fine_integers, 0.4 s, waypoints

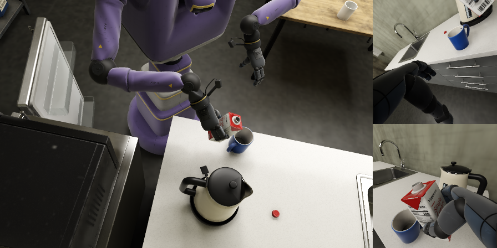R 578 -171 1079, 31 53 -79, 86 -50 0, 50, tips 17 12 105, 26 78 106, 7 78 106. L 430 102 1037, 0 0 -100, -100 0 0, 83, tips 17 11 104, 26 -92 107, 7 -92 107. Camera 812 -587 1919, -33 33 -88, 57 82 10
57814,-17087,107912,-23383,-13445,-8089,4998,1669,1211,10543,2632,7768,10640,718,7770,10640,42979,10151,103733,22214,-22210,-49,8260,1675,1078,10424,2632,-9177,10656,718,-9177,10656

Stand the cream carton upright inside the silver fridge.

58876,-15696,104009,-26386,-15225,-2358,3530,2099,3708,10045,2632,5959,10368,718,6760,10568,42950,10164,103742,22216,-22211,-31,8260,1675,1076,10425,2632,-9175,10657,718,-9175,10657
